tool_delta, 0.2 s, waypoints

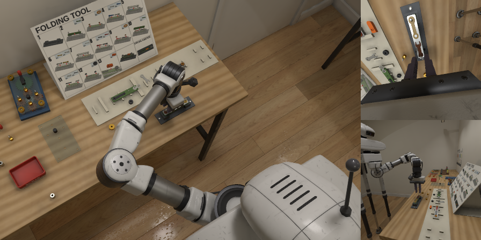R 74 1217 633, 0 100 0, 56 0 -83, 19. Base. Camera 2143, 9 90 43, 100 -10 0

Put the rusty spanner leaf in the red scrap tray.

R499500512500500500500 B500500500
